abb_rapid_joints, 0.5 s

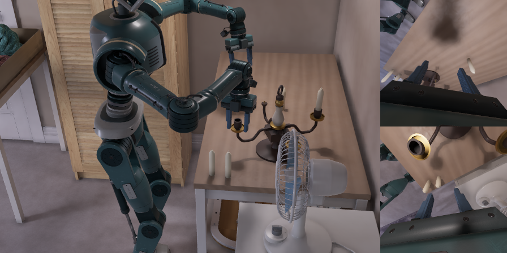R joints 79 47 -81 109 -97 98 -9, 429 -209 1032, -2 -8 -100, 94 -34 0, 50. L joints 77 64 -78 111 89 -78 -13, 451 254 1042, 13 -22 -97, 85 53 0, 72. Torso joints 486. Base. Camera 398 -1610 1940, -8 84 -54, 100 7 -3
T_ROB_R: MoveAbsJ [79.2,47.5,-80.6,109.1,-97.4,98.3,-9.2], vmax, fine, tool0;
T_ROB_R: g_MoveTo 50.1;
T_ROB_L: MoveAbsJ [77.1,64.3,-77.6,110.5,88.6,-78.1,-12.8], vmax, fine, tool0;
T_ROB_L: g_MoveTo 72.1;
Set_torso [486.2];
Set_base [0.0,0.0,0.0];

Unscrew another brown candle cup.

T_ROB_R: MoveAbsJ [78.8,45.6,-79.2,103.6,-97.3,98.3,8.0], vmax, fine, tool0;
Set_base [0.1,0.1,0.0];
